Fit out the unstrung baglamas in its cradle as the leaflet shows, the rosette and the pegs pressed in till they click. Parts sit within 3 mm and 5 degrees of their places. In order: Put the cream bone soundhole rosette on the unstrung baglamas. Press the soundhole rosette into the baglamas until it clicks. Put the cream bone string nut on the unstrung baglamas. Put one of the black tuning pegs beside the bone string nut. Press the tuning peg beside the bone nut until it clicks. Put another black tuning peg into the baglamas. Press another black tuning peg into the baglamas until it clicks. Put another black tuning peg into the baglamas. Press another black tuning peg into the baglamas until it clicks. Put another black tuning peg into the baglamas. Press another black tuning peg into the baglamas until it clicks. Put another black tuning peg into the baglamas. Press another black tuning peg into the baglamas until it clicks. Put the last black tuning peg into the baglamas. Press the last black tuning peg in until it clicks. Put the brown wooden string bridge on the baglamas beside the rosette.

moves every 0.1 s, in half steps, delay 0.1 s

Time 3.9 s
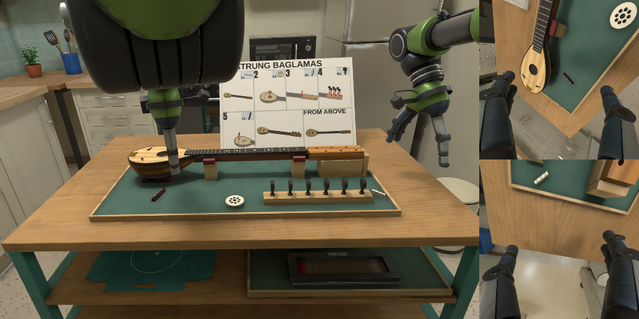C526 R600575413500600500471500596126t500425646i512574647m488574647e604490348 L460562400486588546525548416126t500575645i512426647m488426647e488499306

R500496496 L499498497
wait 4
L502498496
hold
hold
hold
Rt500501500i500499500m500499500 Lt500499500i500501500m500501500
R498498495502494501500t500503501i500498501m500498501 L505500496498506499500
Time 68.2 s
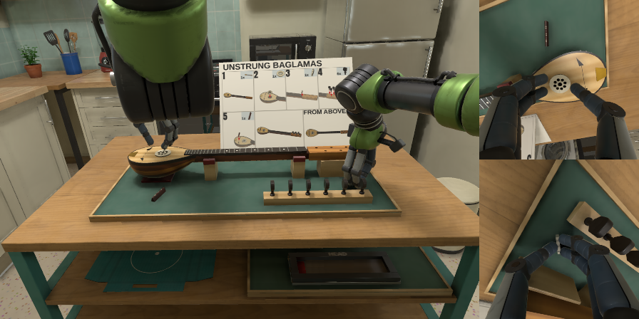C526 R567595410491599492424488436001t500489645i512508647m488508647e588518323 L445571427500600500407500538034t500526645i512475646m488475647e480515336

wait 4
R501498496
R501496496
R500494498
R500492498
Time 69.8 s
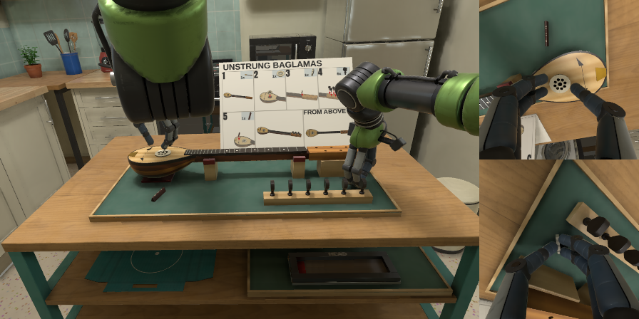C526 R567594409491599492424488436001t500490645i512508647m488508647e589518323 L445571427500600500407500538034t500526645i512475646m488475647e480515336

R502484498
R503478496
R503476496500502500500
R503474496
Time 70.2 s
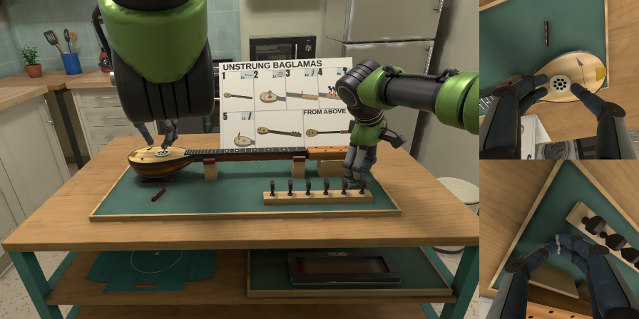C526 R567592409491599492424488436001t500490645i512508647m488508647e589518322 L445571427500600500407500538034t500526645i512475646m488475647e480515336

R503472496
R502468498500502500500
R500468498
R500468498500504500500
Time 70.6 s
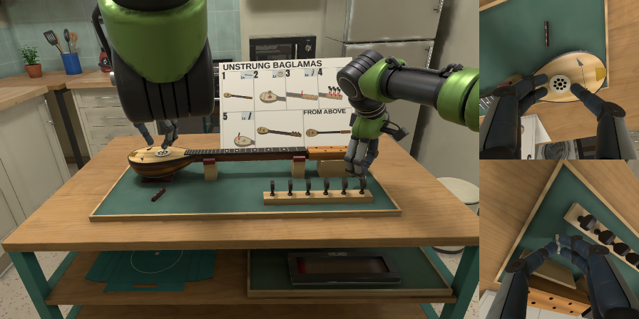C526 R568588409491599492423488437001t500490645i512508647m488508647e589519322 L445571427500600500407500538034t500526645i512475646m488475647e480515336

R498468498
R496464501500506500500
R493462503500508502500
R489460506498512502500
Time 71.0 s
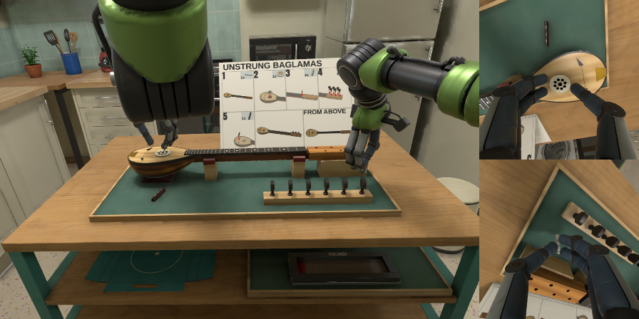C526 R567582409490599493422488439001t500490645i512508647m488508647e589519321 L445571427500600500407500538034t500526645i512475646m488475647e480515336

R487464506498512502500
R484468509500514500500
R484476511500516500500
R481482513500518500500
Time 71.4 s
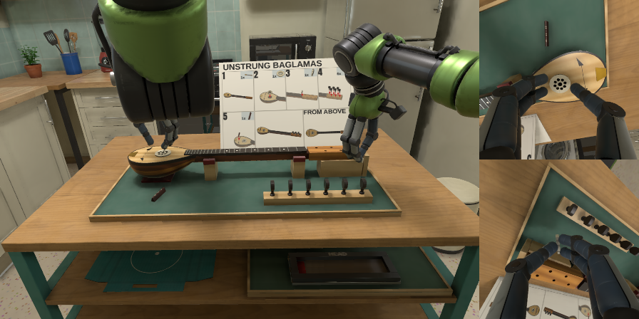C526 R565576411489599493418487444001t500490645i512508647m488508647e588518324 L445571427500600500407500538034t500526645i512475646m488475647e480515336

R477486514500520502500
R474490518500520502500
R472492521498522502500
R471492525498524502500
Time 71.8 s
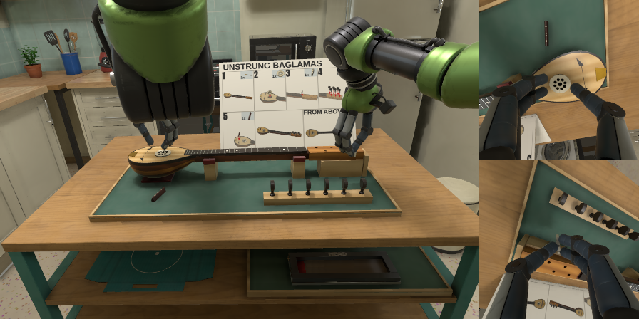C526 R561574414488599494412487454001t500490645i512508647m488508647e585516328 L445571427500600500407500538034t500526645i512475646m488475647e480515336

R471494525500526502500
R469494525500526502500
R467494524500524500500
R467494524500524500500
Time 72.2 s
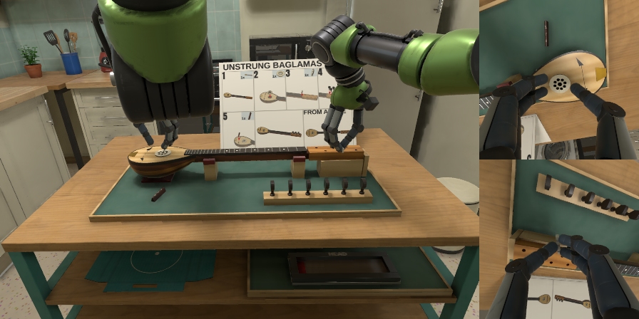C526 R556573418486599495407485467001t500490645i512508647m488508647e581512335 L445571427500600500407500538034t500526645i512475646m488475647e480515336

R469496523500522500500
R472498519500522502500t500505499i500494498m500494498
R474500520502520502500
R474502518502518502500
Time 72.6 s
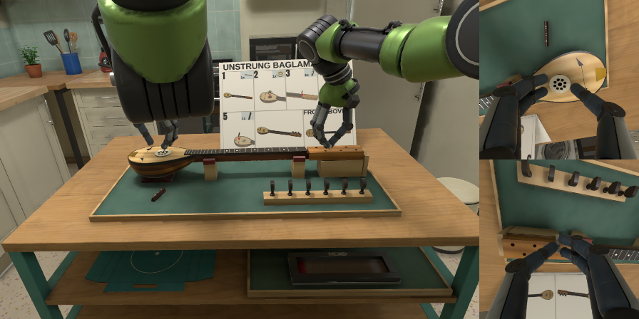C526 R550573423486599497403485480001t500489645i512508647m488508647e577507342 L445571427500600500407500538034t500526645i512475646m488475647e480515336

R475502516500518502500
R477502514500516502500
R477502514500516500500
R477504512500514500500
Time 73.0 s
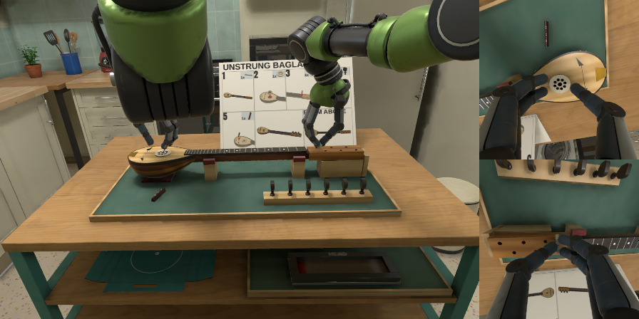C526 R546573426484599498402484490001t500489646i512507647m488507647e574502347 L445571427500600500407500538034t500526645i512475646m488475647e480515336

R477504512500514500500
R482504511500512500500
R484502509502512500500
R491502504
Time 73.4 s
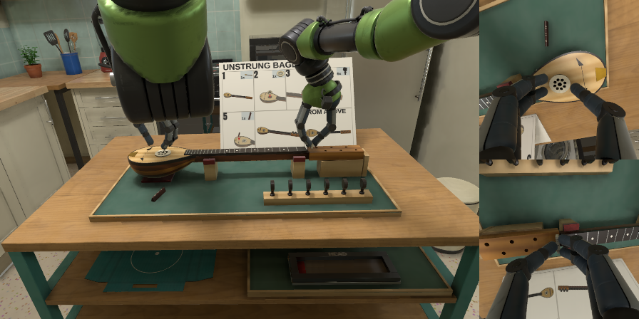C526 R541575429485599499401485499001t500489646i512507647m488507647e570496354 L445571427500600500407500538034t500526645i512475646m488475647e480515336

R496500501
hold
R502496498500500502500
R503498496
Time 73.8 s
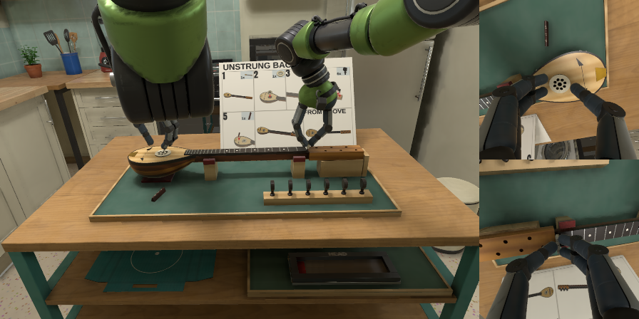C526 R540575430485599501401485502001t500489646i512507647m488507647e569494354 L445571427500600500407500538034t500526645i512475646m488475647e480515336

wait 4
R503496496
hold
hold
hold
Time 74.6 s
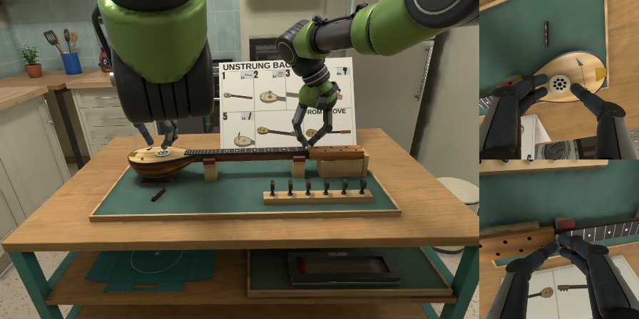C526 R540575430484599500401484502001t500489646i512507647m488507647e569495354 L445571427500600500407500538034t500526645i512475646m488475647e480515336

R503498496500500498500
R503500494501500494500
R501502496499500492500
R499502496500500490500
R498502498500500490500
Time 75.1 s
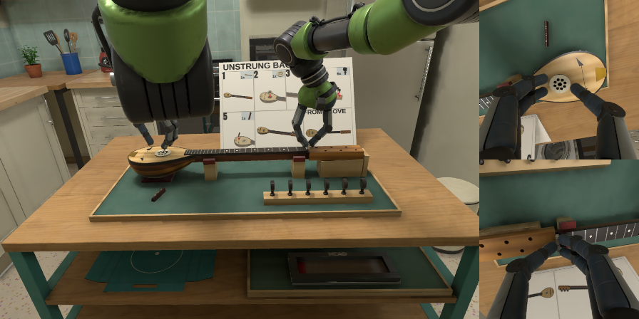C526 R540575430487599500401487502001t500489646i512507647m488507647e568494355 L445571427500600500407500538034t500526645i512475646m488475647e480515336

R498504498500500488500
R500504498
R503504496501500494500
hold
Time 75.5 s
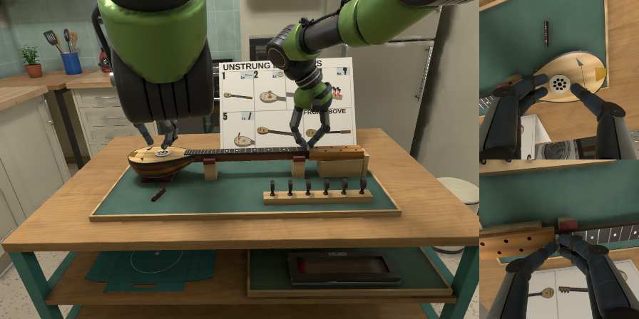C526 R540576430493600500400493502001t500489646i512507647m488507647e565488358 L445571427500600500407500538034t500526645i512475646m488475647e480515336

R505500497
hold
hold
R503498496
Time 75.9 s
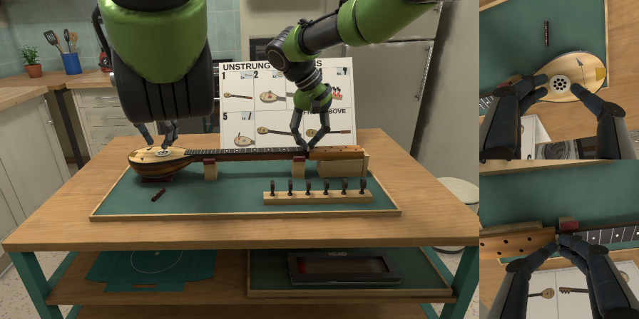C526 R540577430494600500400494502001t500489646i512507647m488507647e564487359 L445571427500600500407500538034t500526645i512475646m488475647e481515336

hold
hold
hold
Rt500506497i500496498m500496498
hold
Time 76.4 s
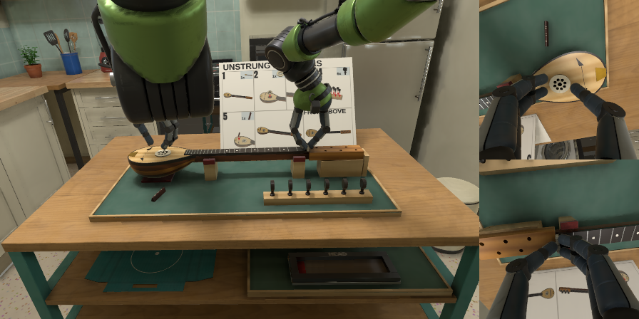C526 R540577430494600500400494502001t500489646i512507647m488507647e564487359 L445571427500600500407500538034t500526645i512475646m488475647e480515336

hold
hold
hold
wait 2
Rt500503499i500498499m500498499
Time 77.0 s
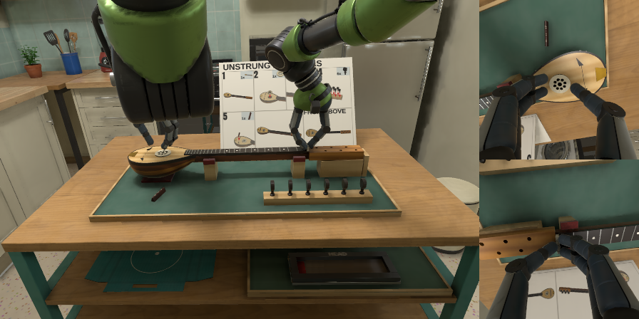C526 R540577430494600500400494502001t500489645i512507647m488507647e564487359 L445571427500600500407500538034t500526645i512475646m488475647e480515336

Rt500499500i500499500m500499500
Rt500498500i500502500m500502500
hold
hold
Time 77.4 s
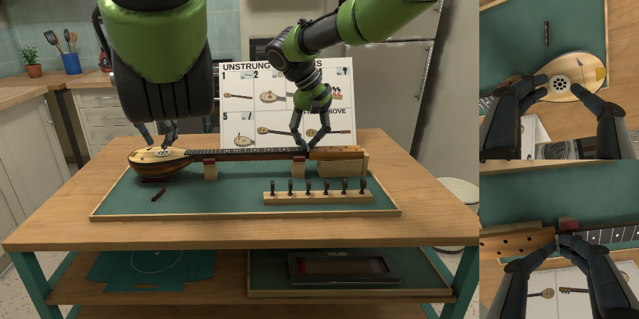C526 R540577430494600500400494502004t500487646i512508647m488508647e564487359 L445571427500600500407500538034t500526645i512475646m488475647e480515336

Rt500499500i500503500m500503500
Rt500497500i500504500m500504500
Rt500498500
Rt500499500i500502500m500502500
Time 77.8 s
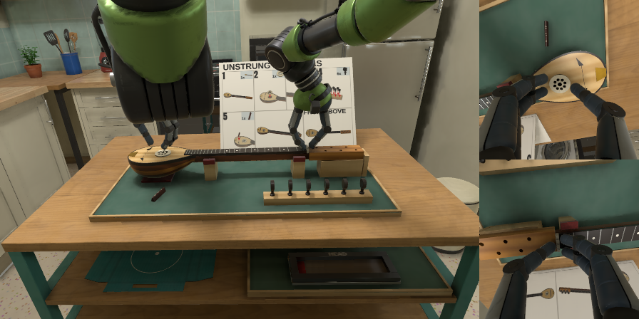C526 R540577430494600500400494502009t500486645i512511646m488511647e564487359 L445571427500600500407500538034t500526645i512475646m488475647e480515336

Ri500502500m500502500
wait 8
R503496494
hold
hold
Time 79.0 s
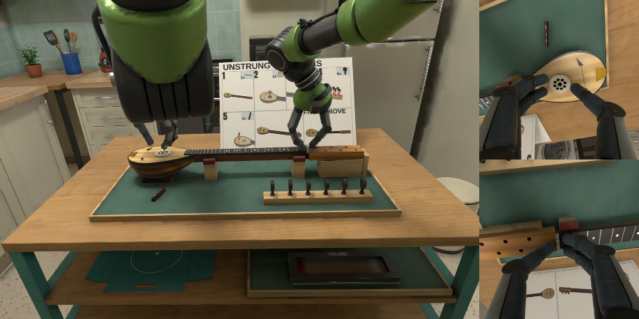C526 R540577430494600500400494502011t500485645i512513647m488514647e564487359 L445571427500600500407500538034t500526645i512475646m488475647e480515336

hold
R505496497t500504500i500496500m500496500
Rt500505500i500495500m500495500
Rt500505500i500495500m500495500
R505496495t500505500i500495500m500495500
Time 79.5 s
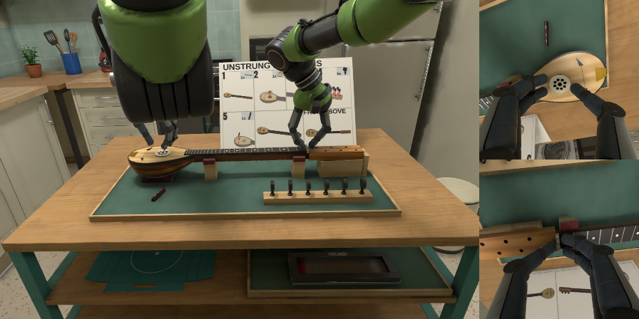C526 R540577430494600500400494502006t500488646i512511647m488511647e564487359 L445571427500600500407500538034t500526645i512475646m488475647e480515336

Rt500505500i500495500m500495500
Rt500502499i500498499m500498499
Rt500505497i500496498m500496498
hold
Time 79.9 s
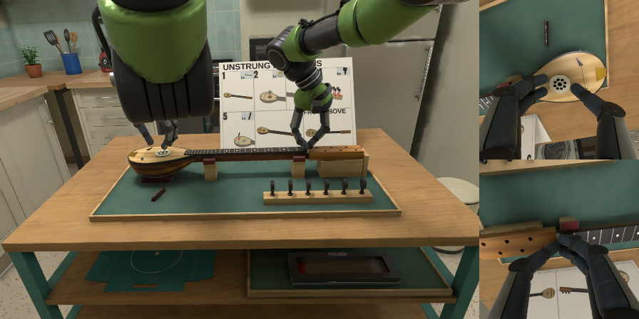C526 R540577430494600500400494502000t500493646i512506647m488507647e564488358 L445571427500600500407500538034t500526645i512475646m488475647e480515336

Rm500497499
hold
hold
hold
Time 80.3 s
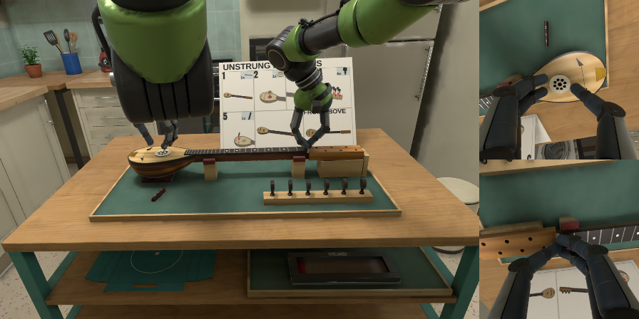C526 R540577430494600500400494502000t500495644i512505645m488505646e564488358 L445571427500600500407500538034t500526645i512475646m488475647e480515336

R503498496
R503500496
hold
R503500494
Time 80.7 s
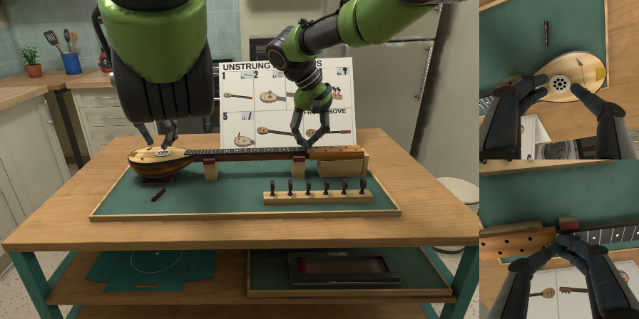C526 R540577430494600500400494502000t500495644i512505645m488505646e564487359 L445571427500600500407500538034t500526645i512475646m488475647e480515336

R503500492
hold
Rt500502500
hold
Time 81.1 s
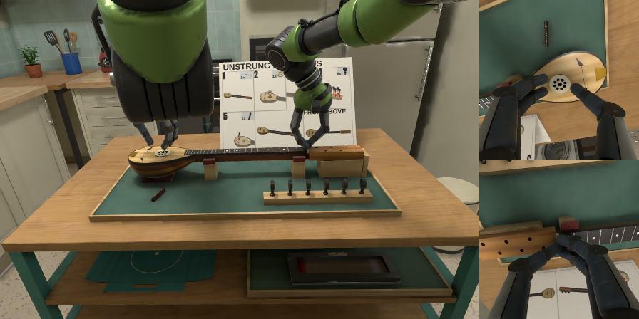C526 R540577430494600500400494502000t500495643i512505645m488505646e564488359 L445571427500600500407500538034t500526645i512475646m488475647e480515336

hold
R501500494
hold
hold
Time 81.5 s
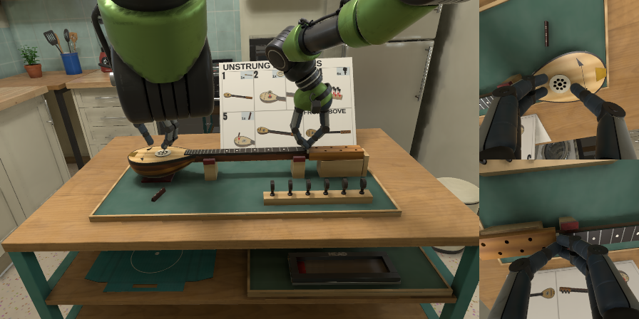C526 R540577430494600500400494502000t500495644i512505645m488505646e564488358 L445571427500600500407500538034t500526645i512475646m488475647e480515336

hold
hold
R503494494
R503488492
R503486492t500502499
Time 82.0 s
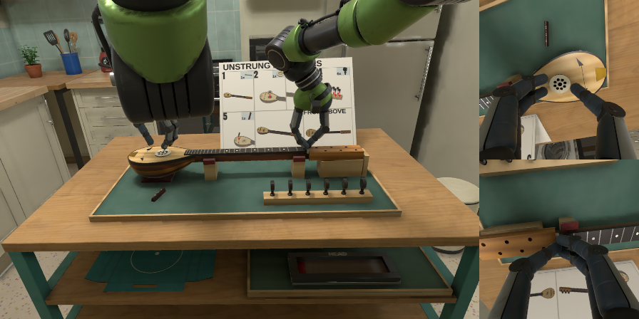C526 R540576429494600500400494502000t500495644i512505645m488505646e565489358 L445571427500600500407500538034t500526645i512475646m488475647e480515336

R502486490500498500500
R497492483t500500499i500500499m500500499
R491494472t500496501i500504501m500504501
R485498459498498500500t500489502i500510501m500510501
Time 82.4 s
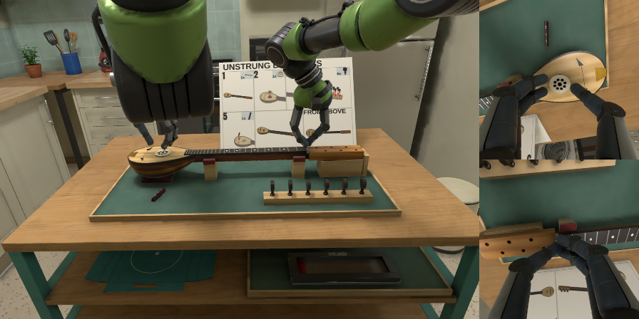C526 R539575427494600500400494501000t500494644i512506645m488506645e565493354 L445571427500600500407500538034t500526645i512475646m488475647e480515336

R481500450t500492501i500506501m500507501
R475502447500498498500t500492501i500507501m500507501
R471504450m500504500
R468504451
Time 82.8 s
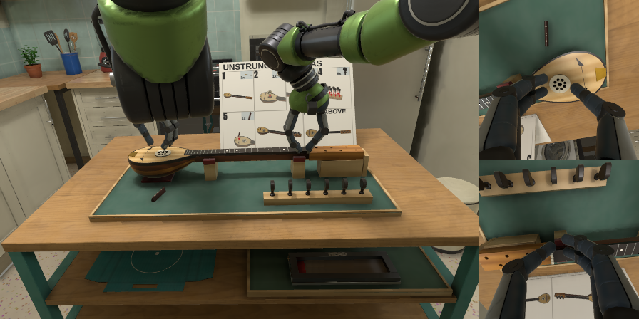C526 R535575420495600500400495500011t500485645i512513646m488513647e565497349 L445571427500600500407500538034t500526645i512475646m488475647e480515336

R466504453
R464506451i500501500
R462508450
R462510452
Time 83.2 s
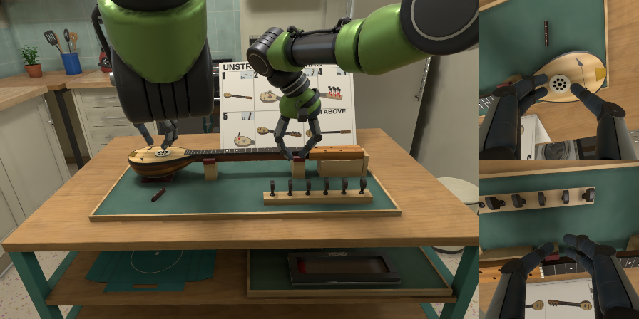C526 R529576413495600500400495500015t500484646i512515647m488515646e564500344 L445571427500600500407500538034t500526645i512475646m488475647e480515336

R464510455
R466512455498500500500
R467510457
R471508460
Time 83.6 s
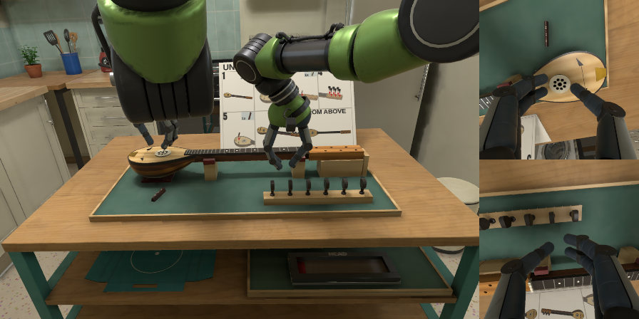C526 R523578405495600500400495500015t500484646i512515647m488515646e562502340 L445571427500600500407500538034t500526645i512475646m488475647e480515336

R474506463500500500500
R480506466
R481506468500502500500
R485506473
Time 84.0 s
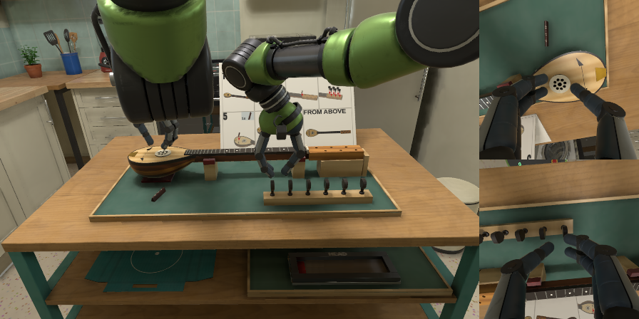C526 R518580400496600500400496500015t500484646i512515647m488515646e560502338 L445571427500600500407500538034t500526645i512475646m488475647e480515336

R488506477500502500500
R493504484
hold
hold
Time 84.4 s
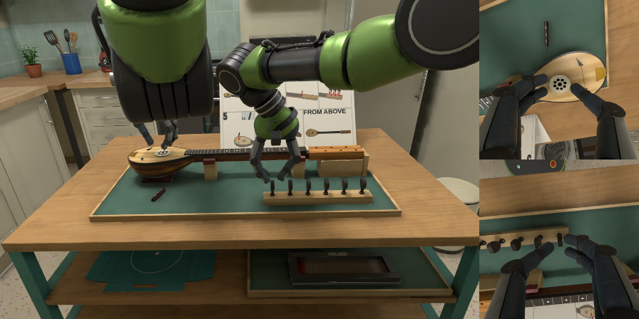C526 R515581396496600500400496501015t500484646i512515647m488515646e558503336 L445571427500600500407500538034t500526645i512475646m488475647e480515336

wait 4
R500498500
hold
hold
hold
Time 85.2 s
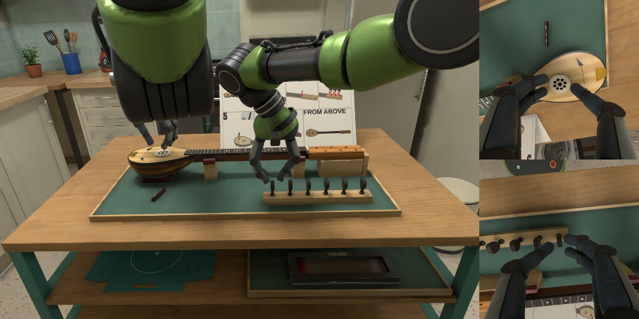C526 R515581397496600500400496501015t500484646i512515647m488515646e558502336 L445571427500600500407500538034t500526645i512475646m488475647e480515336

hold
R502504500
R502512502
R500518502
R500522500
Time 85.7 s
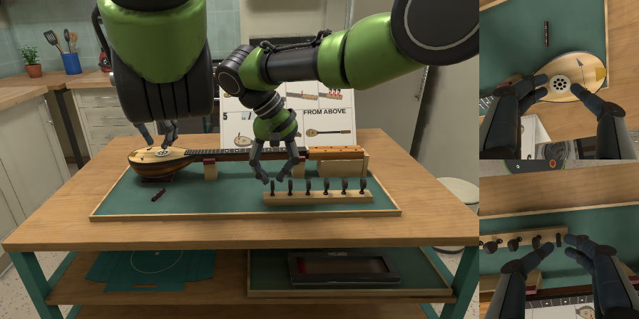C526 R515583397496600500400496501015t500484646i512515647m488515646e557501337 L445571427500600500407500538034t500526645i512475646m488475647e480515336

R500520498
R502516498
hold
hold
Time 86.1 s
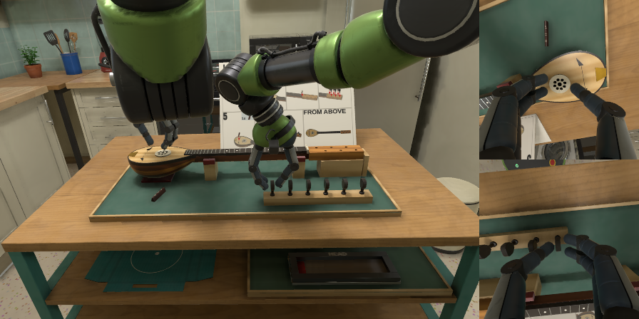C526 R515586397496600500400496501015t500484646i512515647m488515646e556500339 L445571427500600500407500538034t500526645i512475646m488475647e480515336

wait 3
R505500497
R505502495
hold
hold
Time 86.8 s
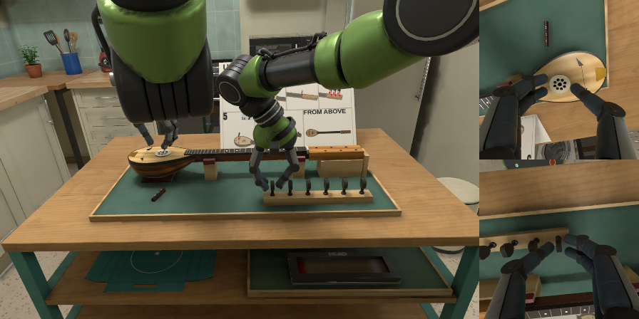C526 R515586397496600500400496501015t500484646i512515647m488515646e556500338 L445571427500600500407500538034t500526645i512475646m488475647e480515336

hold
Rt500505500i500495500m500495500
hold
Rt500505500i500494500
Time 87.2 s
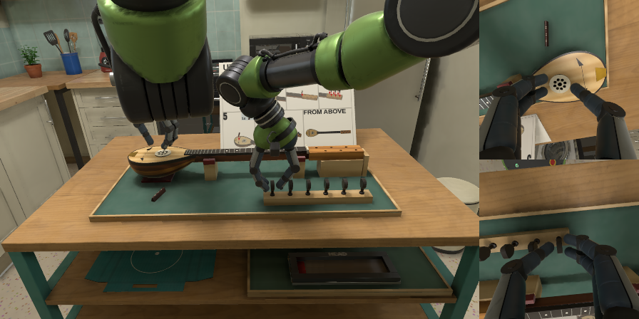C526 R515587397496600500400496501011t500486646i512514647m488514647e556500338 L445571427500600500407500538034t500526645i512475646m488475647e480515336

Rt500505500i500494500m500495500
Rt500501500i500494500m500495500
Rt500502499i500498499m500499499
Rt500506497i500496497m500497498
